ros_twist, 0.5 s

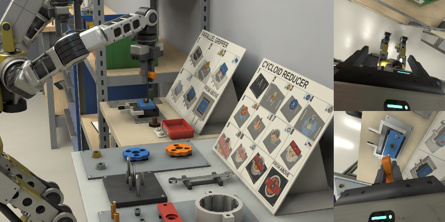R 435 -376 138, 0 0 -100, 90 43 0, 17. L 255 114 224, 0 0 -100, 0 -100 0, 110. Base. Camera -194 -2085 584, 36 89 -29, 92 -38 -1

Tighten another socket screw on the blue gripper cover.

right_twist: {linear: {x: -0.001, y: 0.000, z: 0.000}, angular: {x: 0.00, y: 0.00, z: -1.52}}
right_gripper: {position: 0.000}
left_twist: {linear: {x: 0.000, y: 0.000, z: 0.000}, angular: {x: 0.00, y: 0.00, z: 0.00}}
left_gripper: {position: 0.110}
cmd_vel: {linear: {x: 0.000, y: 0.000}, angular: {z: 0.000}}
